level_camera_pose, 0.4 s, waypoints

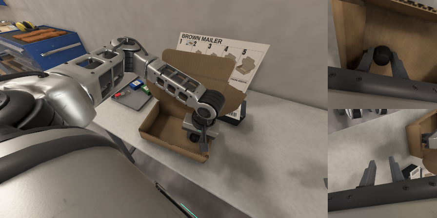R 352 270 23, -41 87 27, -73 -49 47, 30. L 126 411 214, 4 100 8, -92 0 39, 38. Base. Head 36 48. Camera 1280, 0 74 67, 100 0 0
R588567256459587527427451547030 L531603304504600508408500539038 B500500500 E500500

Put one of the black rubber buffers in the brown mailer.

L531603304504600508408500539053 E501500
